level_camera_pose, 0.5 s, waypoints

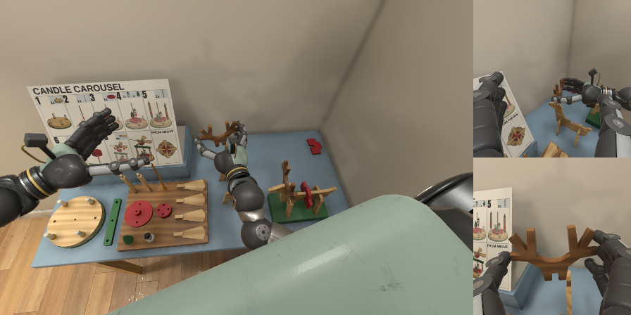R -50 498 411, -33 14 93, 94 3 33, 120, tips 0 -68 145, 23 62 147, 0 69 146, -23 56 149. L -246 364 288, 73 7 68, 68 5 -73, 126, tips 0 76 145, 23 -74 147, 0 -74 147, -23 -74 147. Base. Camera 778, 0 83 55, 100 0 0
R488625353467514593594503533120t500500500i500500500m500500500r500500500 L439591322573507568568505427126t500500500i500500500m500500500r500500500 B500500500

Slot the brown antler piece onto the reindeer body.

R492633357483500598598500517105t500518503i500496501m500476504r500499500
